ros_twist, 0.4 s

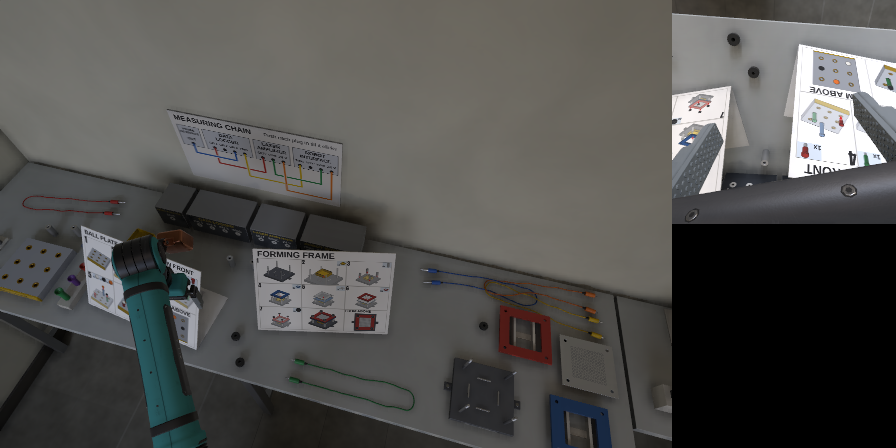R 577 179 340, 0 0 -100, 0 100 0, 110. Base. Camera 166 -190 1268, 57 -3 -82, -4 -100 1

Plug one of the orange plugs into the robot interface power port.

twist: {linear: {x: 0.000, y: -0.002, z: 0.000}, angular: {x: 0.00, y: 0.00, z: 0.00}}
gripper: {position: 0.110}
cmd_vel: {linear: {x: 0.022, y: -0.285}, angular: {z: -0.003}}
